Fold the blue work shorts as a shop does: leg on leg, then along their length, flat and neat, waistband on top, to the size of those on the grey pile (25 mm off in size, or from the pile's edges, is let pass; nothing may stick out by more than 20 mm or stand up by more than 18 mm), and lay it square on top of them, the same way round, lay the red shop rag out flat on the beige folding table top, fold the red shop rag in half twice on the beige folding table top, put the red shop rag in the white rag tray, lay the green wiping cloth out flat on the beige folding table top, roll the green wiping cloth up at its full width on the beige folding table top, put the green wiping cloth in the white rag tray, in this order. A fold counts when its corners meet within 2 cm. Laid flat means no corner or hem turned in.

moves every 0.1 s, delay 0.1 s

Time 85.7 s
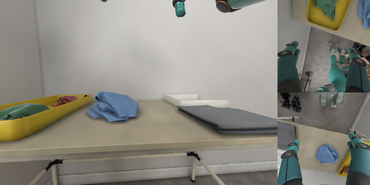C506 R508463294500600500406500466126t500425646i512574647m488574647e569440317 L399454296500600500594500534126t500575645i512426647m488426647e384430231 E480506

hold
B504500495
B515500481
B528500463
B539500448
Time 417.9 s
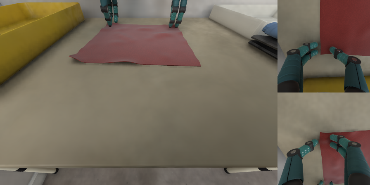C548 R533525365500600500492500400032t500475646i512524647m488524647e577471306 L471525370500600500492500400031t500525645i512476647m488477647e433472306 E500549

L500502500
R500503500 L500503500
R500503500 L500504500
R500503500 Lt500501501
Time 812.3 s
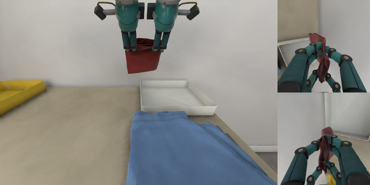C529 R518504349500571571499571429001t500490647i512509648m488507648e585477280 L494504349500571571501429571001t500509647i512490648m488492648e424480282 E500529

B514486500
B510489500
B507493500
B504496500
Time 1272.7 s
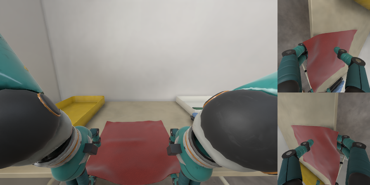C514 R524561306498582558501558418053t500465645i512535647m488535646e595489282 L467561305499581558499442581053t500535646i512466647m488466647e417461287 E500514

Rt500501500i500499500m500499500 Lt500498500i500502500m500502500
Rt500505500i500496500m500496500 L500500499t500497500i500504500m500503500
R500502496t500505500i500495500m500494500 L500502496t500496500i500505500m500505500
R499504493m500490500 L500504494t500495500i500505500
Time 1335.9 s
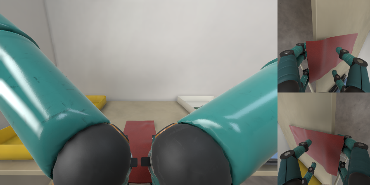C514 R511568308499578563500563422064t500459645i512540646m488540646e578492287 L488568308499578562500438578064t500541645i512460647m488460647e431479290 E500514

R500492500498500500500 L501492500498500500500
R500492500498500500500e501490502 L501492501498500500500
R500492501498500500500 L500492501498500500500
R501493501498500500500 L500493500498500500500
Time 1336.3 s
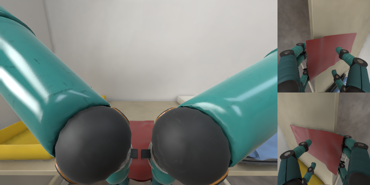C514 R512565308499580560500560420064t500459645i512540646m488540646e578489288 L488565308500580560500440580064t500541645i512460647m488460647e430475290 E500514

R501493501498500500500 L500492501498500500500
R500492501 L500492501
R500493501499500500500 L500494501499500500500
R500496501 L500496501499500500500
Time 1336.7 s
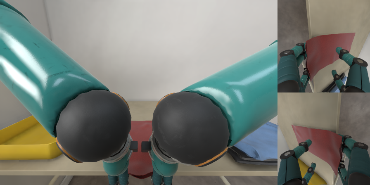C514 R512562309499581558500558419064t500459645i512540646m488540646e579486288 L488562308500582558500442582064t500541645i512460647m488460647e428472290 E500514

R500498500499500500500 L500497501
hold
hold
hold
R500502497t500505500i500495500m500495500 L500502496t500495500i500505500m500505500
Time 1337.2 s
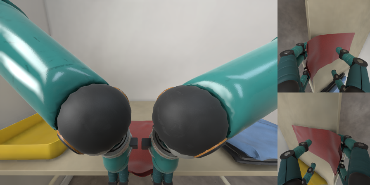C514 R512561309499582557500557418064t500459645i512540646m488540646e580484288 L488561309500582557500443582064t500541645i512460647m488460647e428471290 E500514

R500504494 L500504493
Rt500505500i500495500 L499503495t500495500i500505500m500505500
Rt500505500i500495500m500495500 Lt500495500i500505500m500505500
R499500500t500502500i500498500m500498500 L500500500t500497500i500502500m500502500
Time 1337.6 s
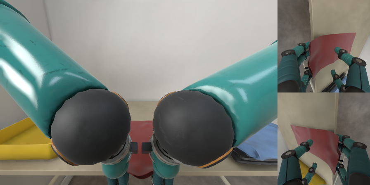C514 R512562307499582557500557418056t500463645i512536646m488536646e579486288 L488562307500582557500443582056t500537645i512464647m488464647e428472290 E500514

Rt500506499i500496499m500495499 Lt500494499i500505499m500505499
Rt500502500i500499500m500499500 Lt500499500i500502500m500501500
Rt500506500i500496500m500496500 Lt500495499i500505499m500505499
Rt500501500i500499500m500499500 Lt500499500i500501500m500501500
R501502498m500500501 L500502497t500496500i500505500m500504500
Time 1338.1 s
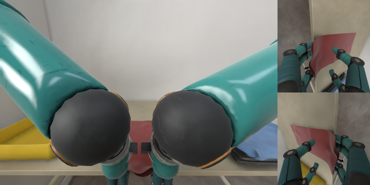C514 R512562307499582557500557418045t500469645i512532646m488532646e579486288 L488562307500582557500443582045t500531645i512469646m488469646e428472290 E500514

R501504494t500504500i500496500m500496500 L500504494t500497501m500504501
R500503494 L500504494t500496501i500505501
R500501498m500495500 Lt500496500i500505500m500504500
Rt500504500i500496500m500495500 Lt500499500i500501500m500501500
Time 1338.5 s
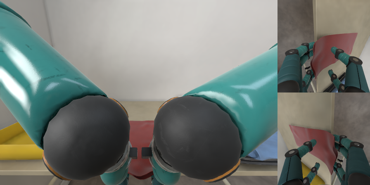C514 R512563305499582557500557418039t500473645i512528646m488528646e579487288 L488563305500582557500443582038t500528645i512474647m488473647e429473290 E500514

Ri500496500m500496500 Lt500495499i500504499m500504499
Rt500503500i500498500m500498500 Lt500501500i500501500m500501500
Rt500501500m500499500 Lt500496499i500504499m500503499
R500501498t500504500i500496500m500495500 L500502498t500496500i500504500m500504500
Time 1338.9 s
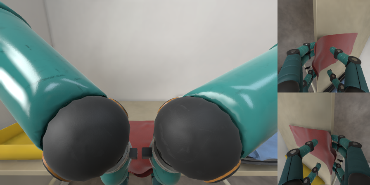C514 R512563305499582557500557418032t500476645i512525646m488525646e579487288 L488563305500582557500443582032t500525645i512477646m488475646e429473290 E500514

R500503495t500504500 L500504495t500496500i500505500
R500504495 L500504495t500497501m500504501
Rt500504500i500496500m500495500 Lt500497500i500504500m500504500
Ri500496500m500496500 Lt500496500i500503500m500504500
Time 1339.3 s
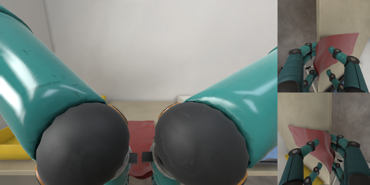C514 R512564304499582557500557418024t500480645i512521646m488520646e579488288 L488564303500582557500443582024t500521645i512481646m488479647e429474290 E500514

Rm500496500 Lt500499500i500501500m500501500
Rt500499500i500501500m500499500 Lt500495499i500504499m500504499
Rt500503499i500498499m500498499 Lt500501500i500500501m500501500
Rt500501500i500499500m500499500 Lt500496499i500503499m500503499
Rt500502500m500498500 L500500501t500501500i500499500m500500501
R500501500501500500500t500505498i500496499m500496499 L500500502501500500500t500496499i500503499m500503499
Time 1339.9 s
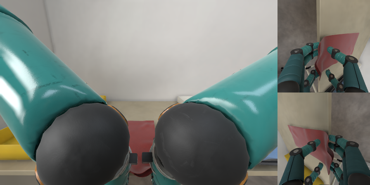C514 R512564304499582557500557418016t500483645i512518646m488516646e579488288 L488564303500582557500443582017t500517645i512484647m488483646e429475290 E500514

R500501501503500500500t500509497i500493498m500492498 L499500502502500500500t500501501i500499501m500500501
R500501501503500500500t500499500i500501500m500501500 L499501501503500500500t500499500i500501500m500501500
R500501500502500500500t500496502i500501501 L500501501503500500500t500502501i500499501
R500500500502500500500 L500501501502500500500i500499500
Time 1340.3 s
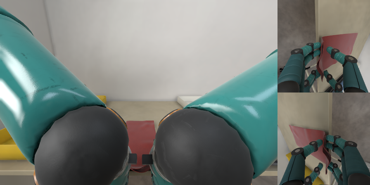C514 R512565304499580560500560420006t500489643i512514645m488511645e578489288 L488564304500580560500440580015t500516645i512485646m488484647e430475290 E500514

Rm500503501
R500500500501500500500i500500501 L500500501
hold
hold
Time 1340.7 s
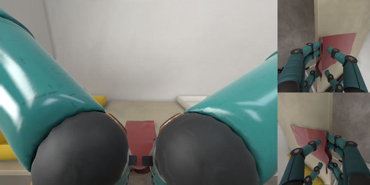C514 R512565304499579562500562421015t500484645i512516646m488516646e578489287 L488565304500579561500439579016t500517645i512484646m488484646e430476290 E500514

R500502497t500502500i500497500m500498500 L500502497t500498500i500502500m500502500
R500503495t500504500i500494500m500495500 L500503494t500495500i500505500m500505500
R500503496t500505500 L500503495
Rt500504500i500494500m500495500 Lt500495500i500505500m500505500
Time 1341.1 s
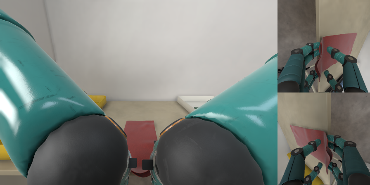C514 R512565303499579562500562421012t500485645i512514647m488515647e578490287 L488565303500579561500439579013t500516645i512485646m488486647e430477290 E500514

Rt500504500i500494500m500495500 Lt500495500i500505500m500505500
Rt500504500i500494500m500495500 Li500505500m500505500
Rt500504500i500494500m500495500 Lt500495500i500505500m500505500
Rt500505500i500494500m500495500 Lt500495500i500505500m500505500
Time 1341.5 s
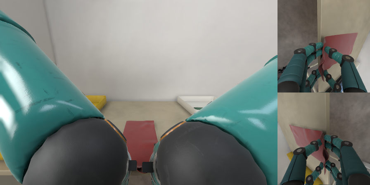C514 R512566303499579562500562421001t500490645i512508647m488509647e577491287 L488566303500579561500439579002t500510646i512491647m488491647e431477290 E500514

Ri500493499m500494499 Lt500494500i500506500m500506500
Rt500502499m500493499 Lt500498499i500507499m500507499
Rt500504498i500496498m500496498 Lt500496498i500506498m500506498
Rt500508497i500493497m500493497 Lt500490496i500507497m500508497
Rt500513494i500490495m500491495 Lt500485494i500510495m500510495
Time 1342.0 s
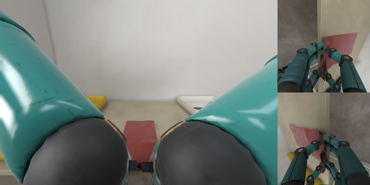C514 R512566303499579562500562421000t500490646i512504648m488507648e577491287 L488566303500579561500439579001t500511647i512493648m488493648e431477290 E500514

Rt500515494i500488495m500488495 Lt500483492i500512494m500512494
hold
hold
hold
Lt500484493
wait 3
Rt500514493
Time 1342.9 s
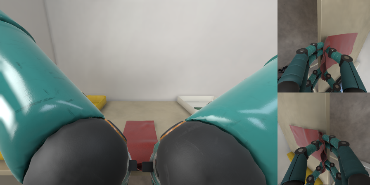C514 R512566303499579562500562421000t500490647i512504648m488507648e577491287 L488566303500579561500439579001t500510647i512493648m488493648e431477290 E500514

hold
hold
hold
R500498500499500500500 L500499500
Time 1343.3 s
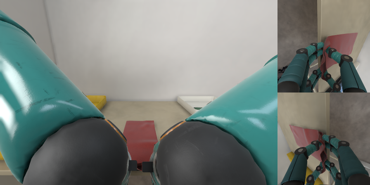C514 R512566303499579562500562421000t500490646i512504648m488507648e577491287 L488566303500579561500439579001t500510647i512493648m488493648e431477290 E500514

R500497501 L500497501499500500500
R501496503498500500500 L500495502498500500500
R501494503497500500500 L500494503497500500500
R500493504497500500500 L500494504497500500500
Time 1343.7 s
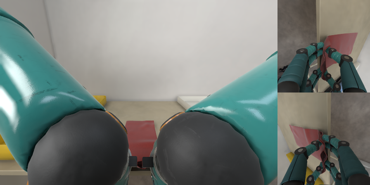C514 R512564304499580560500560420000t500490646i512504648m488507648e578489287 L488564303500581559500441581001t500510647i512493648m488493648e430476290 E500514

R500494504497500500500 L500493504498500500500
R501493504497500500500 L500493503497500500500
R501492504496500500500 L500492504496500500500
R500491505494500500500 L499491505494500501500e496483499
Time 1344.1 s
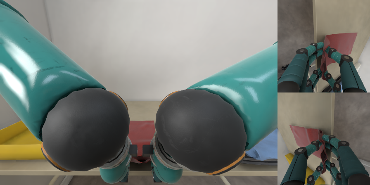C514 R512561305499583556500556417000t500490646i512504648m488507648e580486288 L488561305500583555500445583001t500510647i512493648m488493648e428472290 E500514

R500490505492500500500 L499490505491500501500
R501488505491500500500 L500488505491500500500
R501488505490500500500 L500488505491500500500
R500488506491500500500 L500489506491500500500
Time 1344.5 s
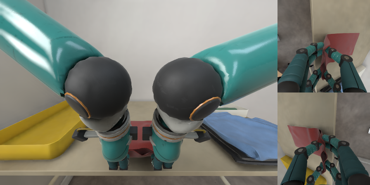C514 R512557307499589545501545411000t500490646i512504648m488508648e582480288 L488557307499589545501455589001t500510647i512493648m488492648e426465289 E500514

R500490506491500500500 L500490506490499500500
R500491506490500500500 L500491506490500500500t500484493
R500491507489500500500t500514494 L500491506489500500500
R500492507489500500500 L500492506489500500500
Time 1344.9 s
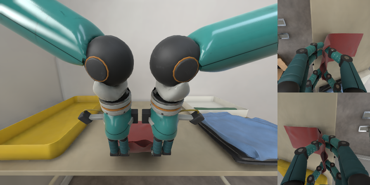C514 R512552309499595531501531405000t500490646i512504648m488508648e583475288 L488552309499595531500469595001t500510647i512492648m488492648e424460288 E500514

R500492507489500500500 L500492507489500500500
R501492507489500500500 L500492507489500500500
R501493506490500500500 L499494507490500500500
R500495505492500500500 L499496506492500500500
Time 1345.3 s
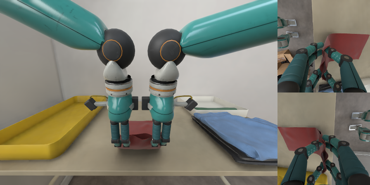C514 R512549312499599515501515401000t500491646i512504648m488508648e583472288 L488549311500599514500486599000t500510647i512492648m488492648e423458288 E500514

R500497504494500500500 L500497504493500500500
R501498502496500500500
hold
hold
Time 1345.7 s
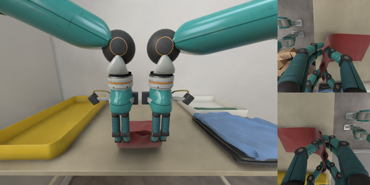C514 R512548313499600507501507400000t500491646i512504648m488508648e582472288 L488548313500600506500494600000t500510647i512492648m488492648e423459288 E500514

hold
B502500500
B510500500
B524500500
R500502503 B539499500
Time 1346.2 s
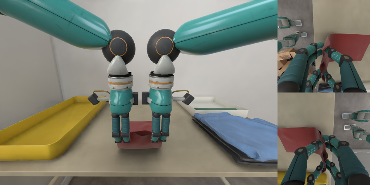C514 R512548314499600507501507400000t500491646i512504648m488508648e582472290 L488548313500600507500493600000t500510647i512492648m488492648e423459290 E500514

B550499501
L500502504 B555499501
B552499500
B544500500
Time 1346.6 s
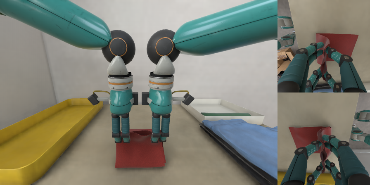C514 R512546320499600507499507400000t500491646i512504648m488508648e582470294 L488546320500600507502493600000t500510647i512492648m488492648e422457296 E500514

B531500500
B516500500
hold
hold
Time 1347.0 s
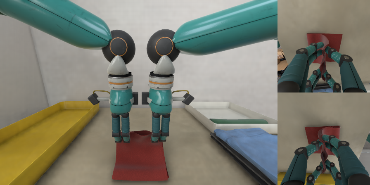C515 R515547312499600506500506400000t500491646i512504648m488508648e584471286 L490547313500600506501494600000t500510647i512492648m488492648e425458287 E500514

hold
hold
hold
hold
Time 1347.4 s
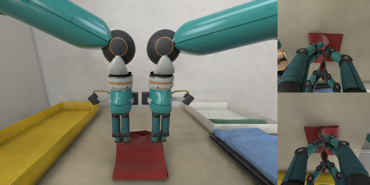C514 R514548313500600507499507400000t500491646i512504648m488508648e583472287 L489548314500600507502493600000t500510647i512492648m488492648e424459291 E500514

hold
hold
hold
hold
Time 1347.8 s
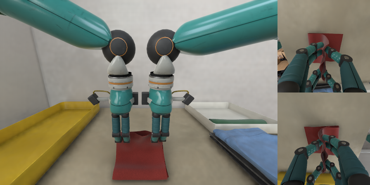C514 R514548313500600507499507400000t500491646i512504648m488508648e583472287 L489548314500600507502493600000t500510647i512492648m488492648e424459291 E500514

R500500500 L500500500
hold
hold
hold
hold
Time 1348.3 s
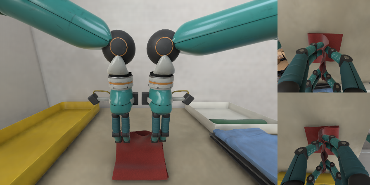C514 R513548313500600507499507400000t500491646i512504648m488508648e583472287 L489548314500600507502493600000t500510647i512492648m488492648e424459290 E500514

hold
hold
hold
hold
hold
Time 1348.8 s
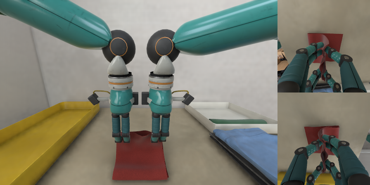C514 R513548313500600507499507400000t500491646i512504648m488508648e583472287 L489548314500600507502493600000t500510647i512492648m488492648e424459290 E500514

hold
hold
hold
hold
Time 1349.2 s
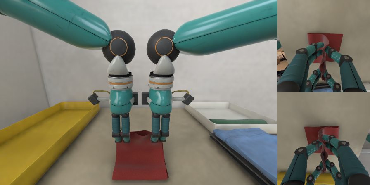C514 R513548313500600507499507400000t500491646i512504648m488508648e583472287 L489548314500600507502493600000t500510647i512492648m488492648e424459290 E500514

hold
hold
hold
hold
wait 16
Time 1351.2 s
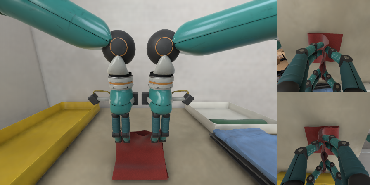C514 R513548313500600507499507400000t500491646i512504648m488508648e583472287 L489548314500600507502493600000t500510647i512492648m488492648e424459290 E500514

hold
hold
hold
hold
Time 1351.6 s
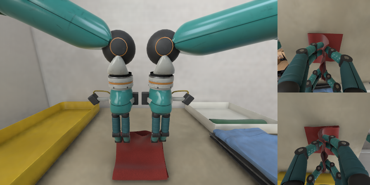C514 R513548313500600507499507400000t500491646i512504648m488508648e583472287 L489548314500600507502493600000t500510647i512492648m488492648e424459290 E500514

hold
hold
hold
hold
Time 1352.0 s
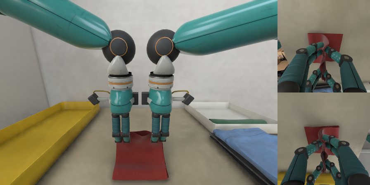C514 R513548313500600507499507400000t500491646i512504648m488508648e583472287 L489548314500600507502493600000t500510647i512492648m488492648e424459290 E500514

hold
hold
hold
hold
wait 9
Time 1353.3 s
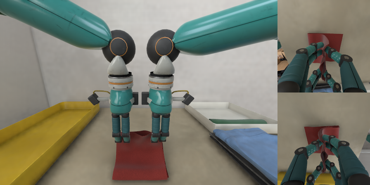C514 R513548313500600507499507400000t500491646i512504648m488508648e583472287 L489548314500600507502493600000t500510647i512492648m488492648e424459290 E500514

hold
hold
hold
hold
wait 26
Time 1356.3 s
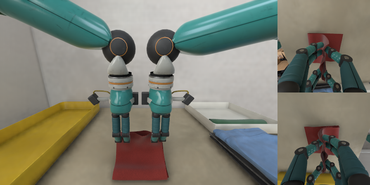C514 R513548313500600507499507400000t500491646i512504648m488508648e583472287 L489548314500600507502493600000t500510647i512492648m488492648e424459290 E500514

hold
hold
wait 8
R500502503497500500500 L500502503498500500500
R500504506495500500500 L500504506495500500500
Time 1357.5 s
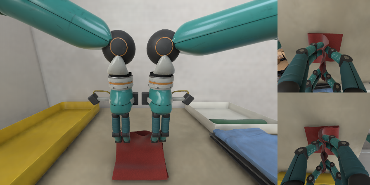C514 R513548313500600507499507400000t500491646i512504648m488508648e583472287 L489548314500600507502493600000t500510647i512492648m488492648e424459290 E500514

R500506509492500500500 L501506508492500500500
R500507511490500500500 L500506510490500500500
R500507512490500500500 L500507510489500500500
R500507511490500500500 L501507510489500500500
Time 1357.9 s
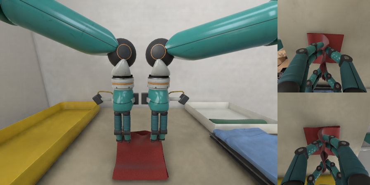C514 R514550317499600495499495400000t500491646i512504648m488508648e579475288 L490550317500600495502505600000t500509647i512492648m488492648e426464291 E500514

R501508509490500500500 L500507509491500501500
R501509508491500500500 L500507509492500500500
R500508508493500500500 L500508508492500500500
R500508508493500500500 L500508507493500500500
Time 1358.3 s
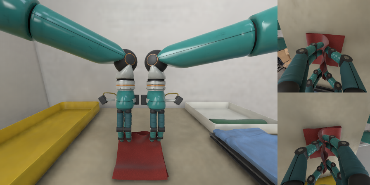C514 R514554320499598480499480402000t500491646i512504648m488508648e573480289 L490553321499598480502520598000t500509647i512492648m488491648e431471292 E500514

R500508507493500500500 L500507507493500500500
R500508506494500500500 L500507507493500500500
R500507506494500499500 L500508506493500501500
R500506506493500499500 L500508505494500501500
